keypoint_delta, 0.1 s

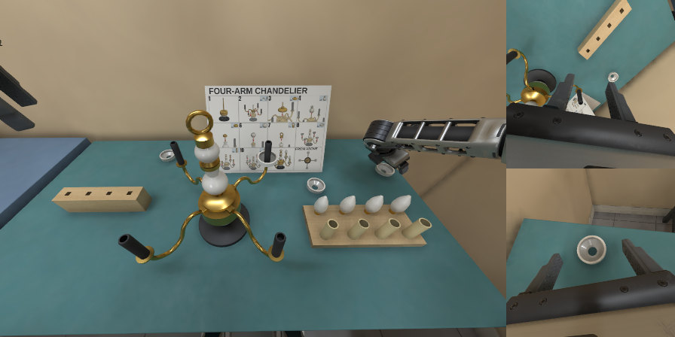R 470 403 430, 66 70 26, 37 0 -93, 95. L -353 122 245, -8 98 20, -50 -21 84, 50. Base. Head 0 46. Camera 477, 0 72 70, 100 0 0

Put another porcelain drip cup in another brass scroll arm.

R502503501500501500500501500 B500500500 E501499
